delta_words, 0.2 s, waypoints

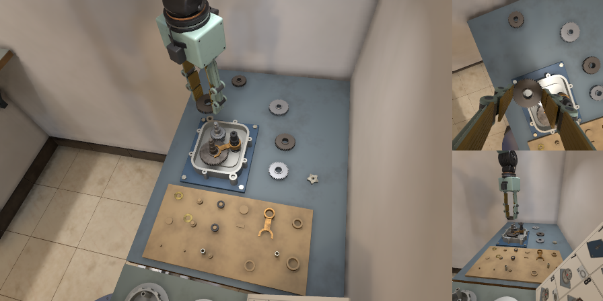R -109 589 539, 0 100 2, 75 1 -66, 63. Camera 733, -8 84 53, 100 10 0

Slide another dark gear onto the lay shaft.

R right 4 up 6 near 43 tipnear 1 ccw 1 close 9
